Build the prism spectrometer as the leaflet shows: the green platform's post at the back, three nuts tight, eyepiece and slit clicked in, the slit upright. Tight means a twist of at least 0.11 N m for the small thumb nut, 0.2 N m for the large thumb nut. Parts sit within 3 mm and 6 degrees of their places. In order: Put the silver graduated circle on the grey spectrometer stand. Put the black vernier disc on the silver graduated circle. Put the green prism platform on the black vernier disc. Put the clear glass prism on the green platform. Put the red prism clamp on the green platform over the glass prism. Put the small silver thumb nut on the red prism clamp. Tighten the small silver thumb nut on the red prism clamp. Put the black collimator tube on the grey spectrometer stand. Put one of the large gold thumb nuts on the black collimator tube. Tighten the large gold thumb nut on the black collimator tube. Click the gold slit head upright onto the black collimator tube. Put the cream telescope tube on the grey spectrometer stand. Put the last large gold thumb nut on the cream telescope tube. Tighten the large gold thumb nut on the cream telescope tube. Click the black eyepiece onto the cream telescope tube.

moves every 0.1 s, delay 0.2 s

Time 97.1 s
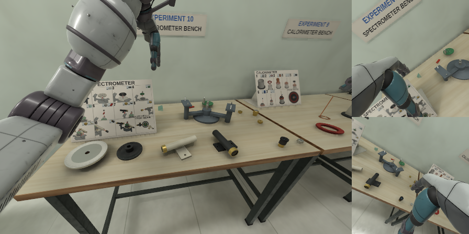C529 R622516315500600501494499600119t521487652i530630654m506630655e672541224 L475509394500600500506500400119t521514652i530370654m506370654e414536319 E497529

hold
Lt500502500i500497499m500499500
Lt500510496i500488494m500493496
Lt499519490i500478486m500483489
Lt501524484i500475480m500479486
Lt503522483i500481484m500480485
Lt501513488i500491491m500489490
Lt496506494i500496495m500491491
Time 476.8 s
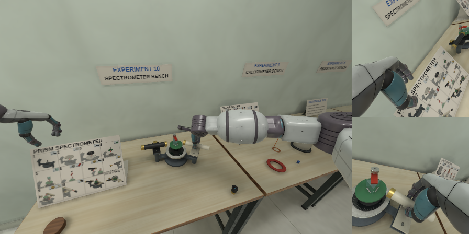C529 R530628396498600501534500594022t522537653i534580654m510579654e626551322 L348584357500600500481500402052t521478653i533406654m509405654e334576230 E491529

R500504500
R500503501
R500503500
R500503500
R500504500
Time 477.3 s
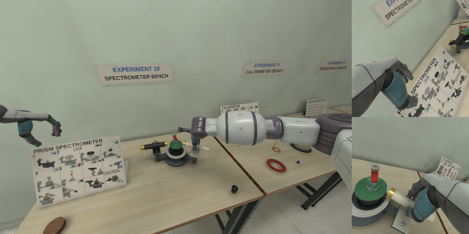C529 R530630396498600500534500594022t522537653i534580654m510579654e625552322 L348584357500600500481500402052t521478653i533406654m509405654e334576230 E491529

R500503500e500499500
R500503500e500498500
R500499500e500501500
hold
hold
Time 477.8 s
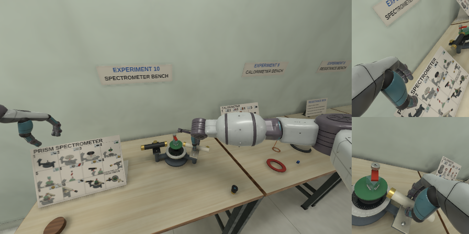C528 R530631397498600501534500594022t522538653i534580654m510579654e625552322 L348584357500600500481500402052t521478653i533406654m509405654e334576230 E491529

hold
hold
hold
R500500500t503524492i498489497m498487495
Rt501507498i500497499m499496499
Rt500499500i500501500m501500500
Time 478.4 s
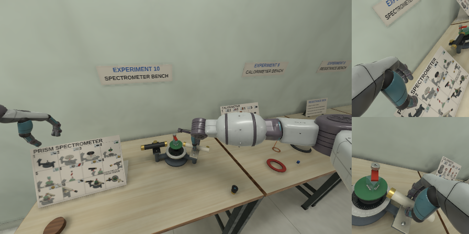C529 R530631396498600501534500594022t522537653i534580654m510579654e625553322 L348584357500600500481500402052t521478653i533406654m509405654e334576230 E491529

Rm501501500
Ri500501500
Rt500500499i500501500m500501500
Rt500497500i500503500m500503500
Rt500492500i500508500m499507499
Rt500489500i500510500m499510499
Rt499490500i500510500m499509500
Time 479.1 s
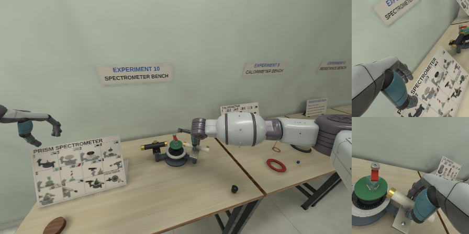C529 R530631396498600501534500594029t522533653i534583654m510583655e625553322 L348584357500600500481500402052t521478653i533406654m509405654e334576230 E491529

Ri500505500
Rt500498500i500501500
hold
hold
hold
hold
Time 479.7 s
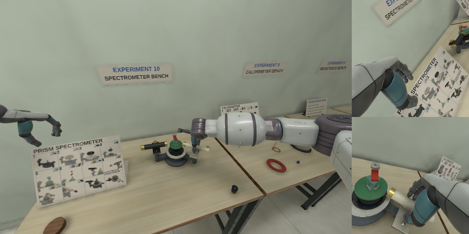C529 R530631396498600501534500594050t522523653i534593654m509593654e625553322 L348584357500600500481500402052t521478653i533406654m509405654e334576230 E491529

R500496500
R501491500
R502481502
R505473505500499500500
R513469513500497500500
R522473522500496500500e512485491
R531484532500495500500e512489490
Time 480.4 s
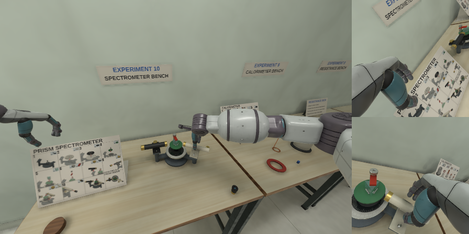C529 R532622398498600501533500594050t522523653i534593654m509593654e628549320 L348584357500600500481500402052t521478653i533406654m509405654e334576230 E491529

R535497537500495500500e510497491
R536512537500495500500e508505493
R533524535500494499500e505509496
R530534532501494499500e502513498
R528539529501494500500e500515499
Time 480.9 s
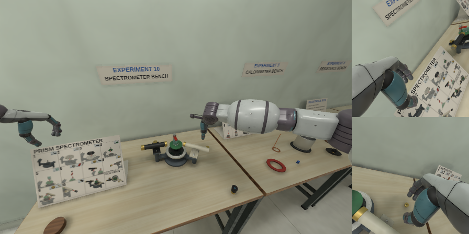C529 R549620415498600500524501597050t522523653i534593654m509593654e632548316 L348584357500600500481500402052t521478653i533406654m509405654e334576230 E491529

R525543525501494500500e497517501
R522546522501495500500e495518503
R517546518501496500500e493519504
R513544513501496500500e493519504
R507532507e495514502
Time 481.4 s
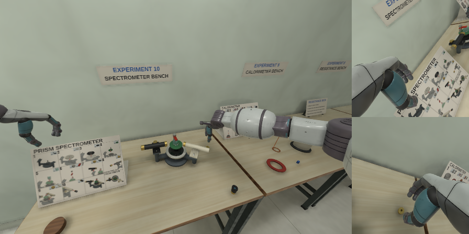C529 R562641430499600499514501599050t522523653i534593654m509593654e630556318 L348584357499600500481500402052t521478653i533406654m509405654e334576230 E491529

R502521502e497509501
R500510500
hold
hold
hold
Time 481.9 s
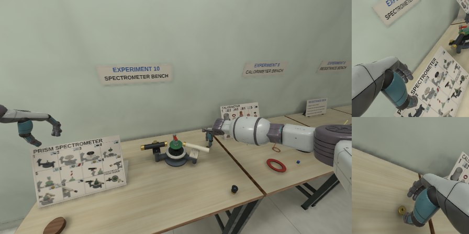C529 R565653433499600500511500599050t522523653i534593654m509593654e628560319 L348584357500600500481500402052t521478653i533406654m509405654e334576230 E491529

hold
Rt500496501i499506501m499495498
Rt499485502i495518502m498479485
Rt500476501i493524501m498464461
Rt500470498i491525498m500469450
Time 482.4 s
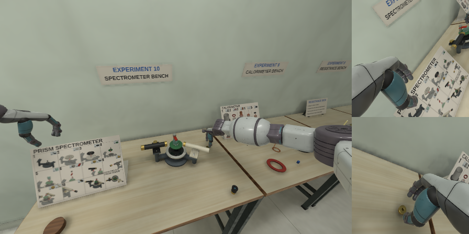C529 R565653433499600500511500599053t521520653i533597655m509590653e628560319 L348584357500600500481500402052t521478653i533406654m509405654e334576230 E491529

Rt501477497i493518497m501484457
Ri495512497m501497482
Rt500495499m501498492
Rm500500496
Rt499507501i499499500
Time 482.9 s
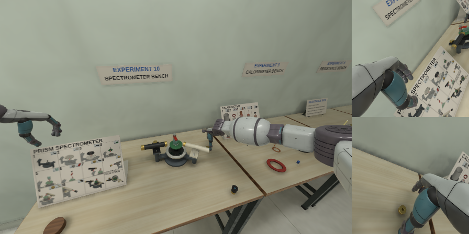C529 R565653433499600500511500599085t522487652i522629653m508554597e628560319 L348584357500600500481500402052t521478653i533406654m509405654e334576230 E491529

R499501500t500511501i499495501
Rt500512501i500492502
R499502499t500510500i500491501
R499502498t500510500i500490501
R499503498t500510500i500490500
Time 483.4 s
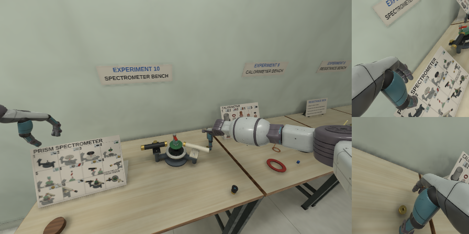C529 R565654433499600500511500599071t522498653i521623654m508554593e628561319 L348584357500600500481500402052t521478653i533406654m509405654e334576230 E491529

R499503499t500511500i500490500
R499503499t500511500i500489500
R498502499500499499500t500511500i500489500
R498502498t500510500i500489500
R499502498t500508500i500489500
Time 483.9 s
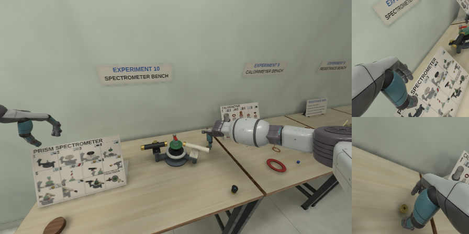C529 R564655432500600500511500599046t521514653i522606655m508554593e628561319 L348584357500600500481500402052t521478653i533406654m509405654e334576230 E491529

R500503499t500499500i500498500m500500499
R499503499t500504500i500494500m500500497
R498504499t500499500i500498500m501500500
R499505499i500498500m500500501
R499511499t500505499i500494499m501500500
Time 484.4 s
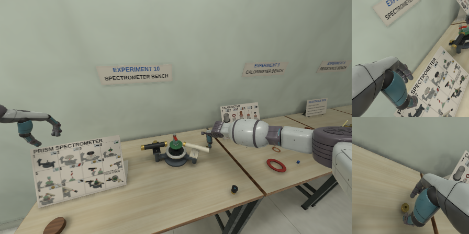C529 R563657431500600500510500599033t521522653i522595655m508554591e627562319 L348584357500600500481500402052t521478653i533406654m509405654e334576230 E491529

R500517499t500501500i500499500m500500501
R500516499t500502500i500497500m499500500
R500510500t500499500i500502500m499500501
R499504501
R500502500
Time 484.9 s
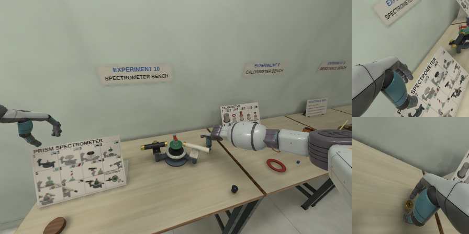C529 R563663431500600500510500599029t521524653i522591655m508554593e626565319 L348584357500600500481500402052t521478653i533406654m509405654e334576230 E491529

hold
Rt500501500i500499500
Rt500504500i500496500
hold
Rt500504500
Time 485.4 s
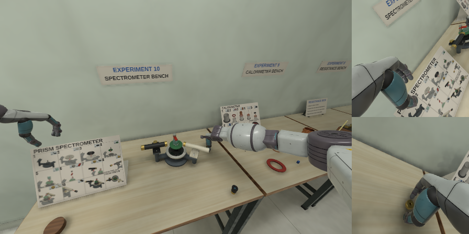C529 R563664431500600500510500599028t521524653i522592654m508554593e626566319 L348584357500600500481500402052t521478653i533406654m509405654e334576230 E491529

Rt500503500i500496500
Rt500503500i500496500
hold
Rt500503500i501495500
hold
Rt500503500i501495500
Ri500495500
Rt499503500i500495500
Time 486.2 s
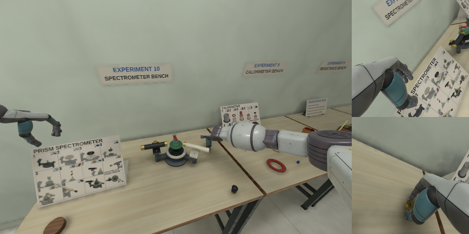C529 R563664431500600500510499599018t522531653i523586655m508554593e626566319 L348584357500600500481500402052t521478653i533406654m509405654e334576230 E491529

Ri500494500
Rt500503501i501494500
Rt500503501i501493500
Rt500504500i501493500
Rt500502499i500496499
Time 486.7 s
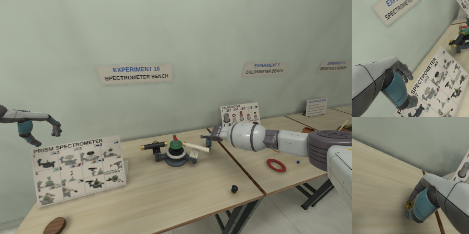C529 R563664431500600501510499599013t521535654i523581656m508554593e626566319 L348584357500600500481500402052t521478653i533406654m509405654e334576230 E491529

Rt501507498i501492497m500500498
Rt501511497i502488496m501499496
Rt501512497i502487496
Rt501512497i502488497m500500496
Rt501509498i501491498m500500498
Rt500503499i500497499m500500501
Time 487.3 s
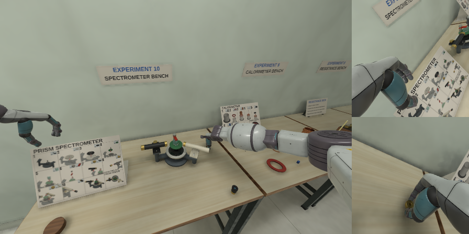C529 R563664431500600500510499599010t521536653i523579655m509553589e626566319 L348584357500600500481500402052t521478653i533406654m509405654e334576230 E491529

Rt500499500i500501500
Rm500500502
Rt500499500i500501500
Ri500502500
Rt500497500i499504500
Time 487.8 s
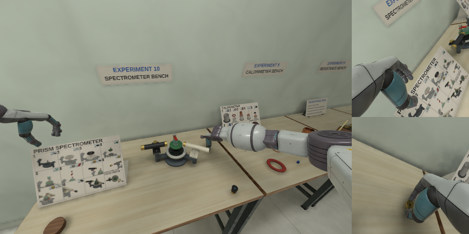C528 R563664431500600500510500599013t521534653i523580655m509554590e626566319 L348584357500600500481500402052t521478653i533406654m509405654e334576230 E491529

Rt501495500i499507500m500500501
Ri499508500m500500502
Rt500498500i499508500
Rm500501502
R500504500
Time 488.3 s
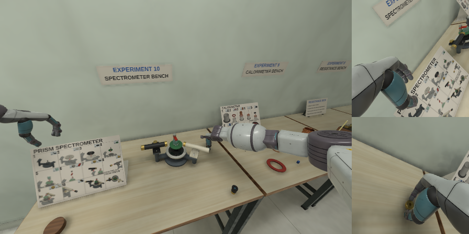C529 R563664431500600500510500599020t522529653i523586654m509554591e626566319 L348584357500600500481500402052t521478653i533406654m509405654e334576230 E491529

R500506500
Rt500502500i499503501
R500506500t500507499i500497500m500500499
Rt501511498i501492499m500499496
Rt501513497i501489498
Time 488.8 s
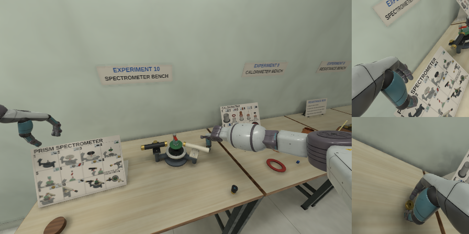C528 R563664431500600501510499599022t521530653i522588654m509555593e626566320 L348584357500600500481500402052t521478653i533406654m509405654e334576231 E491529

Rt501509498m500500496
R500506498499500500500i501491499m500500496
Rm500500496
Rt500505499m500500496
Ri501490498m500500496
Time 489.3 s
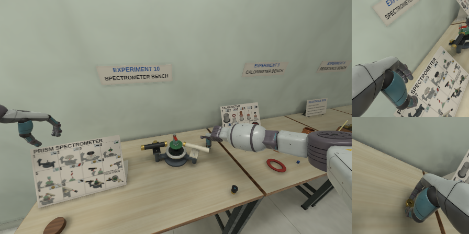C528 R563664432500600502510498599009t522540651i523585654m509554587e626566319 L348584357500600500481500402052t521478653i533406654m509405654e334576230 E491529

R500504498t500506499m500500496
R500503499m500500496
R500502499m500501497
Ri502490498e498496502
Rm500501499
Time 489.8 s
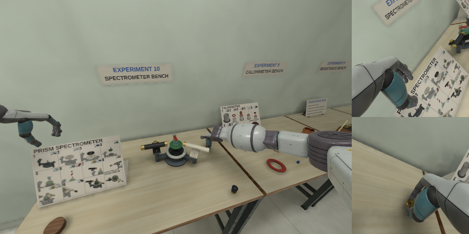C529 R563664431500600501510499599009t522540652i523584654m509554580e626566319 L348584357500600500481500402052t521478653i533406654m509405654e334576230 E491529

Rt501507498i501490498m500501499
hold
R500499499
R500492499499499500500
R498477498500494500500t501506499i501493499
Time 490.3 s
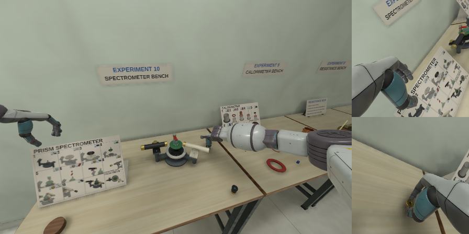C529 R563664431500600501510499599010t521540652i523583654m509556579e626565319 L348584357500600500481500402052t521478653i533406654m509405654e334576230 E491529

R496462496500489500500t501505499i500494499
R492451489499482500500t501504499i500495499e517473490
R486445483499476501500t502506499i501494499e519470487
R481444477499473501500t501507498i501493498e519473485
R477448471499472501500t501509498i501492498e517477485
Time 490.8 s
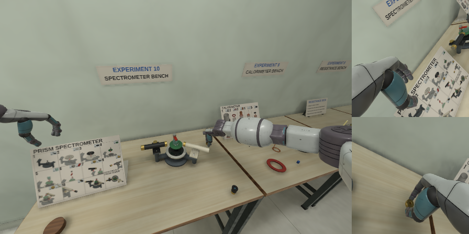C529 R560646427501600501489499599010t522539652i523583654m509556579e634555314 L348584357500600500481500402052t521478653i533406654m509405654e334576230 E491529

R472454466498471501500i501491498e514481487
R470457463498472501500t501510498e511485489
R467462459498472501500e509489491
R465469456498472501500i501490498e506492494
R464483455498471501500e502498498
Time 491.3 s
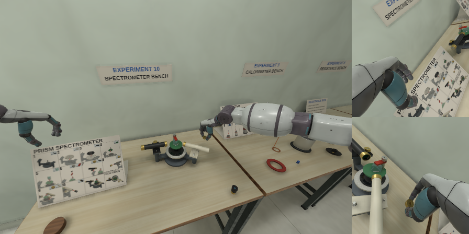C529 R547621410501600501442500581010t522539652i523583654m509556579e641545308 L348584357500600500481500402052t521478653i533406654m509405654e334576230 E491529

R465497456498472501500e498503502
R472517464498475501500e495510505
R480531475498479501500e493516507
R489531487498486501500e494515506
R496522495499493501500e496510504
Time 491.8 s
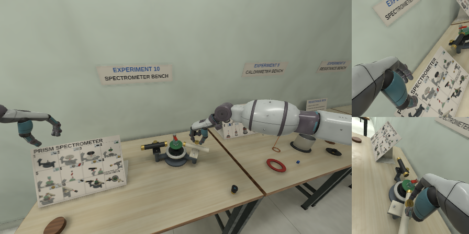C528 R530619389501600500410501544009t522540653i523583655m509556579e640548309 L348584357500600500481500402052t521478653i533406654m509405654e334576230 E491529

R499511498
Rt501506499i501494499
Rt500503499i500497499
R500500500m500500502
Rm500499502
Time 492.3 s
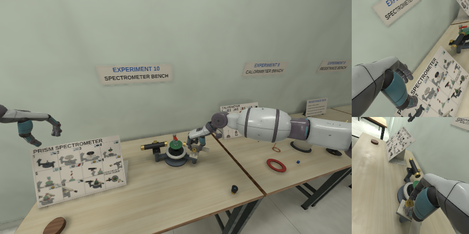C529 R528627386500600500406500535010t522539653i523583655m509556579e639550310 L348584357500600500481500402052t521478653i533406654m509405654e334576230 E491529

R500501499t501504499m500499502
R500502498
R500504498
R500504498
R499505499
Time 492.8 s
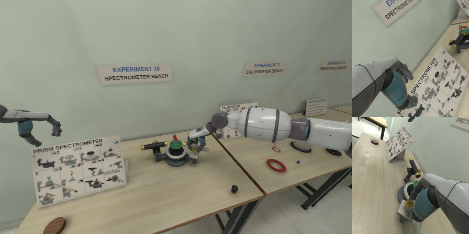C529 R528627385500600499406500535010t522539653i523583654m509555581e639551309 L348584357500600500481500402052t521478653i533406654m509405654e334576230 E491529

R499505500
R500506500
R500505500
R500505500
R500505500
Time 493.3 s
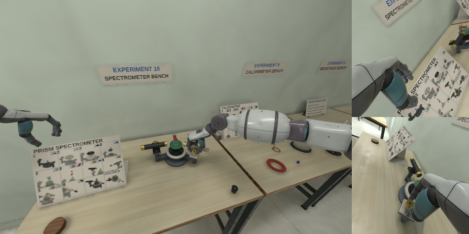C529 R528630385500600499406500535010t522539653i523583654m509555581e639552310 L348584357500600500481500402052t521478653i533406654m509405654e334576230 E491529

R500505500
R500505500
R500505500
R500500500t500505499i501495500
Rt500507498i501494499m500501499
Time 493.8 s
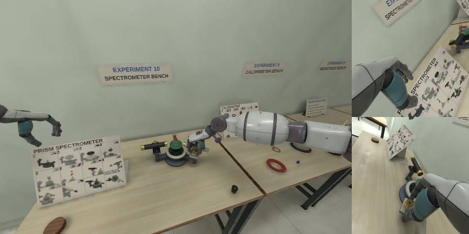C529 R528632385500600499406500535010t523539653i523583654m509555581e639553310 L348584357500600500481500402052t521478653i533406654m509405654e334576230 E491529

hold
Rm500501498
hold
hold
Rt501508498i501492498
Rt500502499i500498499m500500502
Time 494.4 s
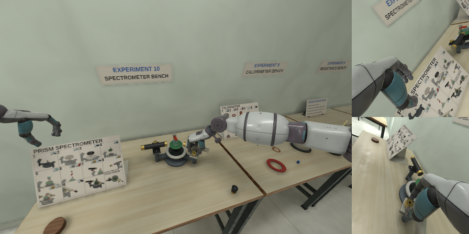C529 R528632385500600499406500535010t522539653i523582654m509556579e639553310 L348584357500600500481500402052t521478653i533406654m509405654e334576230 E491529

Rt500495500i500505500m500500503
Rt497496500i502505500m500500504
Rt491498500i509502500m500500503
Rt485504500i515496500m500500503
Rt483508500i516492500
Rt489509500i510491500m500500502
Rt497509500i502492500
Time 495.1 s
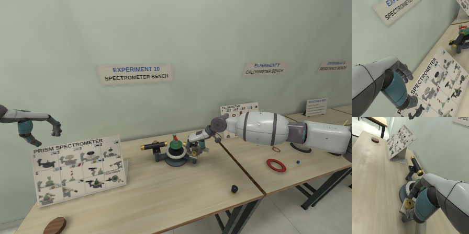C529 R528632385500600499406500535013t510537653i535584654m509556584e639553310 L348584357500600500481500402052t521478653i533406654m509405654e334576230 E491529

Rt505510500i496491499m500500502
Rt508509499i495491498
Rt508504500i496494499
Ri496495498
Rt508502499i495496498
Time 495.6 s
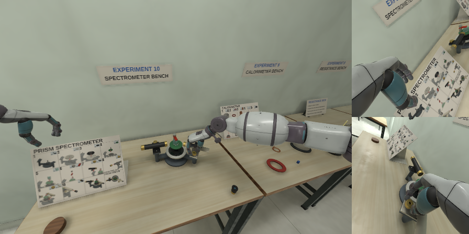C529 R528632385500600499406500535000t506548653i539575655m509556586e639553310 L348584357500600500481500402052t521478653i533406654m509405654e334576230 E491529

Rt509502499i494496498
Rt510502499i492496498m500500501
Rt511503498i492495498
Rt511504498i492494498
Rt511506498i494493498
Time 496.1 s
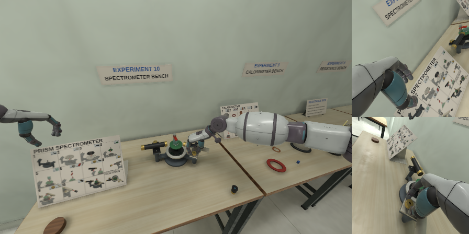C529 R528632385500600499406500535005t512543653i532580655m509556587e639553310 L348584357500600500481500402052t521478653i533406654m509405654e334576230 E491529

Rt509507498i496493498
Rt504498500i497502500
Rt502495500i499505500
Rt500495500
Rt495497500i506502500
